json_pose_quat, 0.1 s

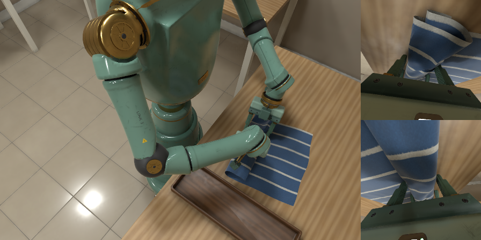R 383 -33 19, -7 42 -90, -99 -17 0, 75. L 374 41 19, 7 -42 -91, 99 17 0, 70. Base. Camera 452 -533 878, -33 43 -84, 80 60 0
{"right": {"position": [0.383, -0.033, 0.019], "rotation": [0.140, -0.747, 0.629, 0.167], "gripper": 0.075}, "left": {"position": [0.374, 0.041, 0.019], "rotation": [0.165, 0.629, 0.747, -0.140], "gripper": 0.070}, "base": [0.000, 0.000, 0.000]}

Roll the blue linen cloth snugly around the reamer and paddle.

{"right": {"position": [0.380, -0.034, 0.018], "rotation": [0.140, -0.747, 0.628, 0.167], "gripper": 0.072}, "left": {"position": [0.372, 0.041, 0.018], "rotation": [0.165, 0.629, 0.747, -0.139], "gripper": 0.067}}
